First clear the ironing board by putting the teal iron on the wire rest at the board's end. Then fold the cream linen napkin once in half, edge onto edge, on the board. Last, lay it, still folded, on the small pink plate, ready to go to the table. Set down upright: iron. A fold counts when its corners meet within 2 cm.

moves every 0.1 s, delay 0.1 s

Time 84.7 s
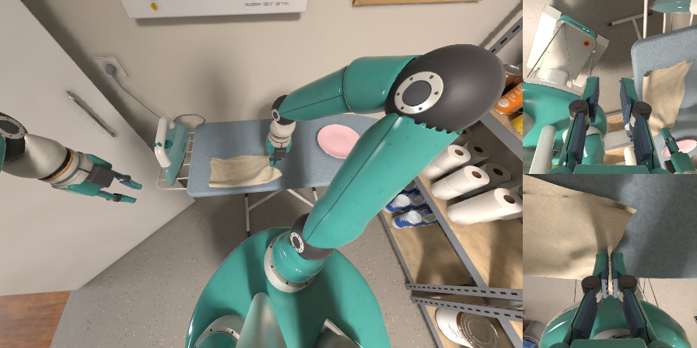C560 R510633341493600500599507510002e547532294 L416600296512599511516487598024e432538221

R523487509500496500500
R527487512500495499500
R530490513500495499500
R532493514500496499500
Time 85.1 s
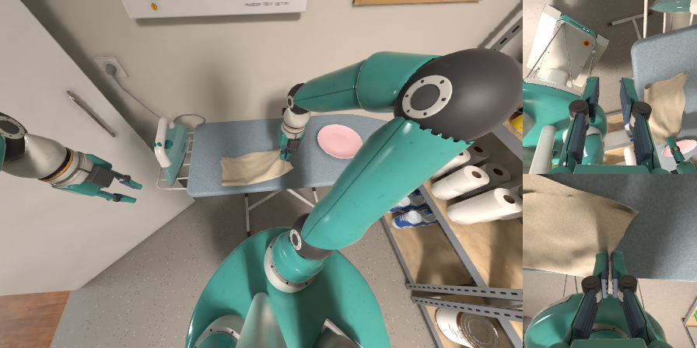C560 R522628346493600499598507517002e548531290 L416600296512599511516487598024e432538221

R533496515500497499500
R533498514500498499500
R533499514500498499500
R532499514500498500500
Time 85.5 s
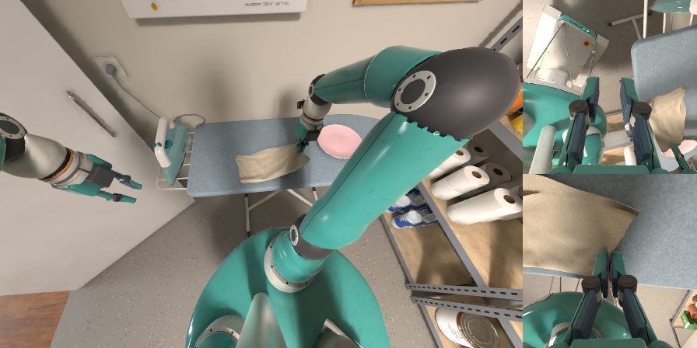C560 R534628352493600499598507520002e547531292 L416600296512599511516487598024e432538221

R532499515500498500500
R533499515500498499500
R533499514500498499500
R533499514500497499500
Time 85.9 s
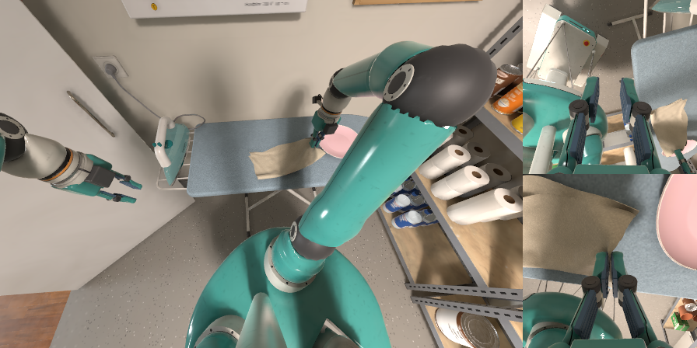C560 R549627359493600498597508523002e547533297 L416600296512599512516487598024e432538221

R533499515
R533499515501498499500
R532499514501498499500
R532499514500498500500
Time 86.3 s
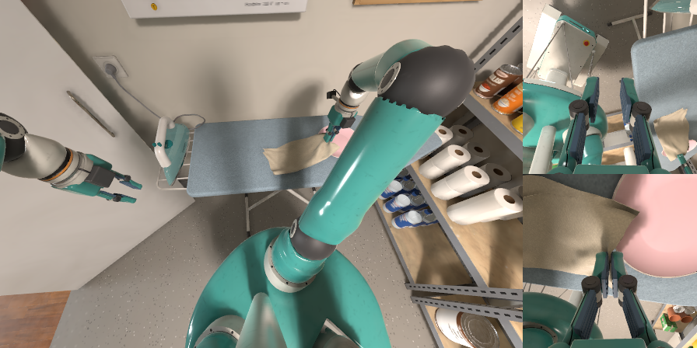C560 R564627365493600498596507527002e550536304 L416600296512599512516487598024e432538221

R533499515500498500500
R533500515500498499500
R533500514500498499500
R532499514500497500500
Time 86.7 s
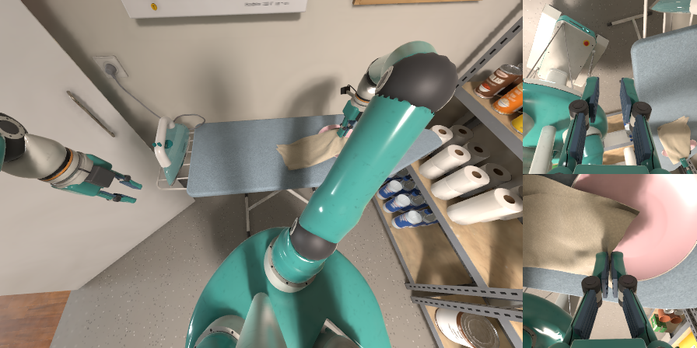C560 R578628372493600497595507530002e554542311 L416600296512599512516487598024e432538221

R532499514
R532500514501498499500
R531502513501498499500
R528505512500498499500
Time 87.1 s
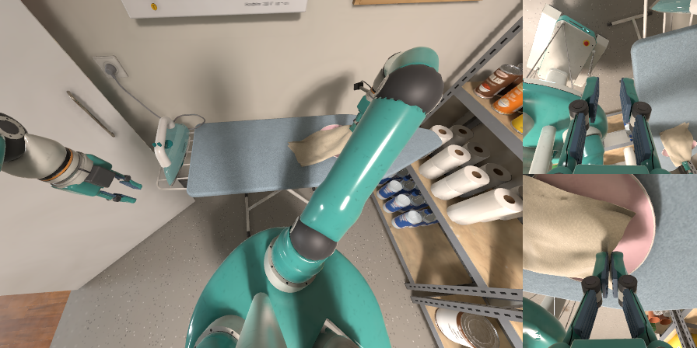C560 R594628379493600498594507533002e562552320 L416600296512599512516486598024e432538221

R523509510
R519512508500499500500
R517513507501498500500
R516514507
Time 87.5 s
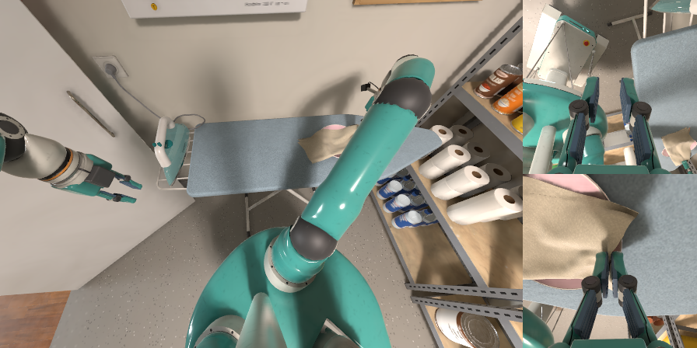C560 R602632382493600497593507535002e567558325 L416600296512599512516487598024e432538221

R514513506500499500500
R512511504
R507506502
hold
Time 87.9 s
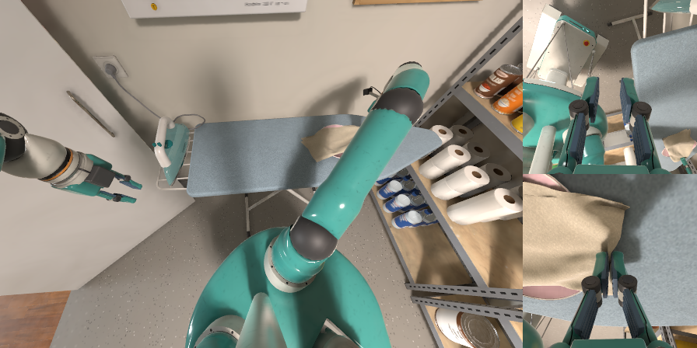C560 R608639385493600497593508536002e571567329 L416600296512599511516487598024e432538221

hold
hold
hold
R500499500500499500527
hold
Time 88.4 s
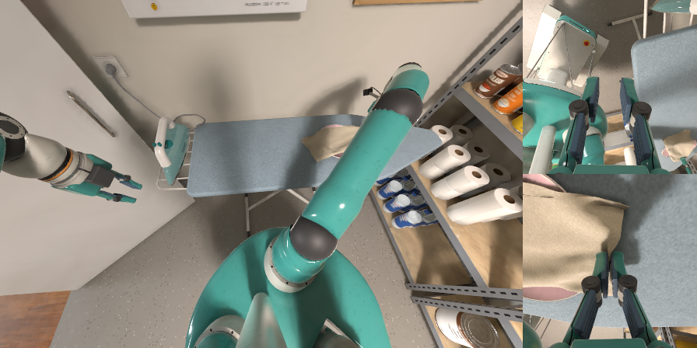C560 R608638385493600497593507536002e571567329 L416600296512599511516487598024e432538221

hold
hold
hold
hold
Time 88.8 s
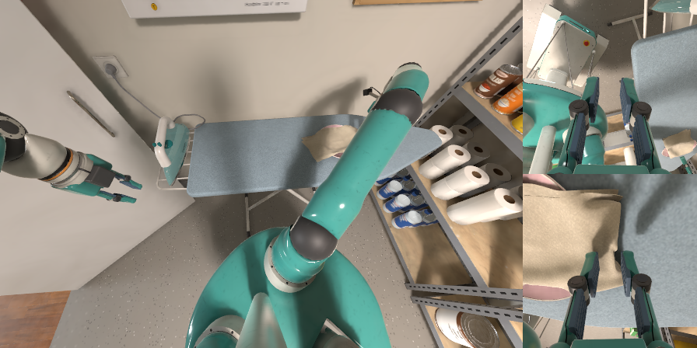C560 R608638385493600497593507537029e571567329 L416600296512599511516487598024e432538221

hold
hold
R501496500
R501488500
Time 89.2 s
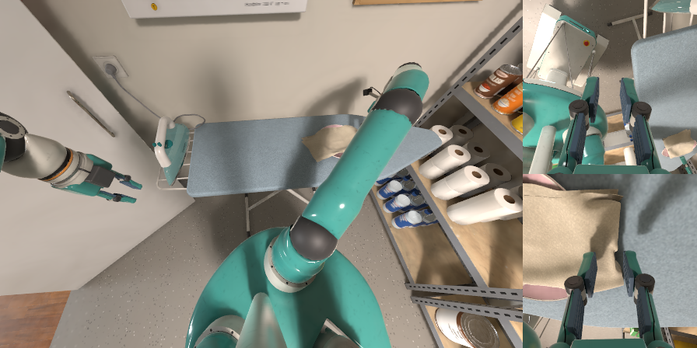C560 R608638385493600497593507537030e571567329 L416600296512599511516487598024e432538221

R500480499
R500473499
R499470500
R497469499
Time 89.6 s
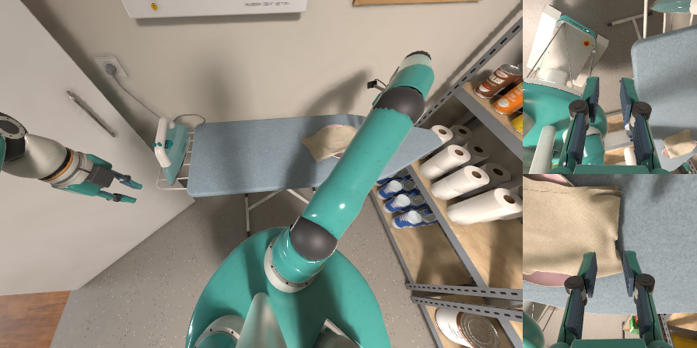C560 R608627385493600497593507537030e570565328 L416600296512599511516487598024e432538221

R493470497500500500530
R482473493
R471477489
R461482486
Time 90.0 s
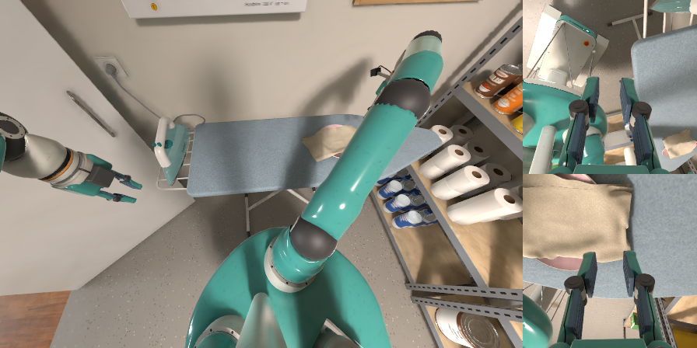C560 R600616382494600498593507537036e565556323 L416600296512599511516487598024e432538221

R456487484
R455488483
R455488483
R456488484
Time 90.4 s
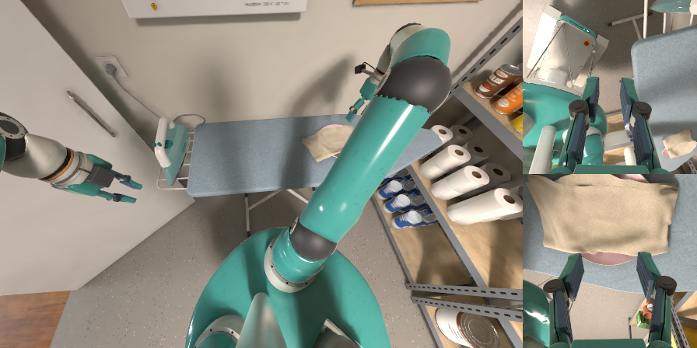C560 R583611376494600498593506537059e557544314 L416600296512599511516487598024e432538221

R460489485
R470492489
R481494493
R491497497
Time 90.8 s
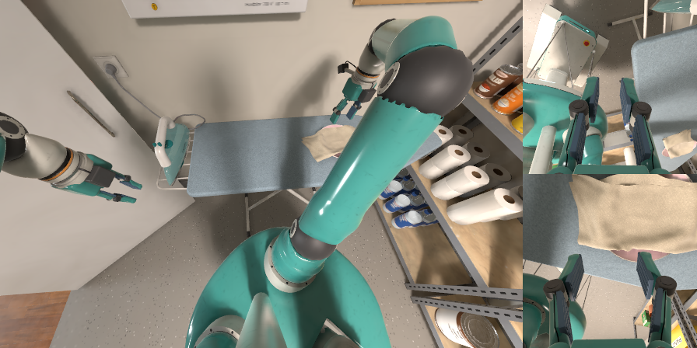C560 R567607370494600498593506537060e550536303 L416600296512599511516487598024e432538221

hold
R500499500
hold
hold
hold
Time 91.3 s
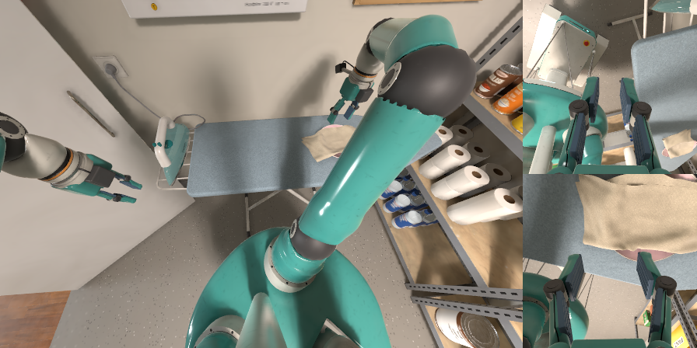C560 R566607370494600497593507537060e550536303 L416600296512599511516487598024e432538221

hold
hold
hold
hold
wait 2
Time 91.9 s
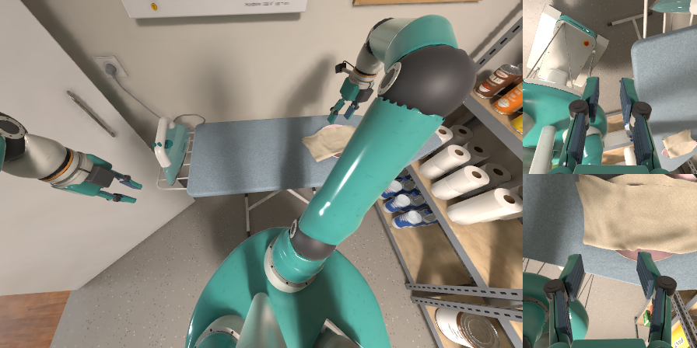C560 R566607370493600497593507537060e550536303 L416600296512599511516487598024e432538221

hold
hold
hold
hold
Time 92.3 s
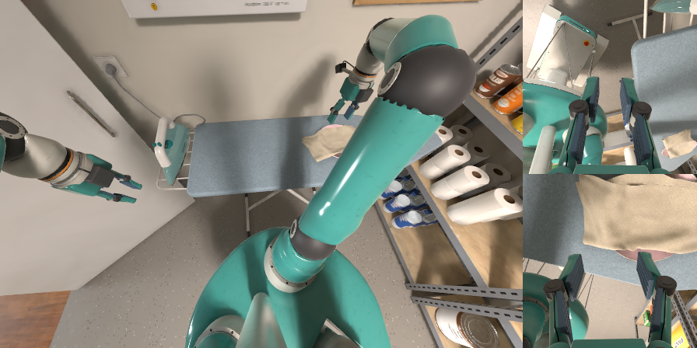C560 R566607370493600497593507537060e550536303 L416600296512599511516487598024e432538221

done
